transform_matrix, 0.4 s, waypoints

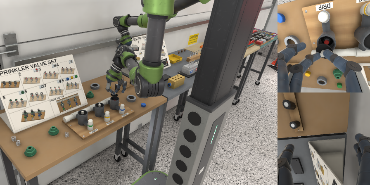R 643 -224 171, 0 0 -100, 100 0 0, 126, tips 0 -75 146, 12 74 147, -12 74 147. L 385 101 115, 4 -16 -99, 24 96 -14, 19, tips 0 7 144, 12 -46 147, -12 -13 149. Camera -433 893 792, 55 -67 -50, -73 -67 11
right matrix: 0.000 1.000 -0.003 0.643 1.000 0.000 0.000 -0.224 0.000 -0.003 -1.000 0.171; gripper: 0.126; thumb: 0.000 -0.075 0.146; index: 0.012 0.074 0.147; middle: -0.012 0.074 0.147
left matrix: -0.969 0.244 0.043 0.385 0.235 0.959 -0.160 0.101 -0.081 -0.144 -0.986 0.115; gripper: 0.019; thumb: 0.000 0.007 0.144; index: 0.012 -0.046 0.147; middle: -0.012 -0.013 0.149

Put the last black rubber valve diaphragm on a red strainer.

right matrix: 0.000 1.000 -0.001 0.643 1.000 0.000 0.000 -0.224 0.000 -0.001 -1.000 0.171
left matrix: -0.969 0.245 0.041 0.376 0.235 0.959 -0.159 0.105 -0.079 -0.145 -0.986 0.108; gripper: 0.005; thumb: 0.000 0.000 0.141; middle: -0.012 -0.002 0.145
